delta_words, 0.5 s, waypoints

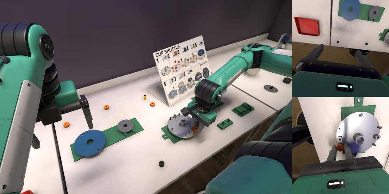R 225 561 461, 0 100 0, -61 0 79, 25. L -194 309 240, 0 100 0, 88 0 47, 110. Base. Camera 1471, 0 64 77, 100 0 0

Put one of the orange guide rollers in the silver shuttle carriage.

R left 1 down 5 close 6 L right 0 tipaway 0
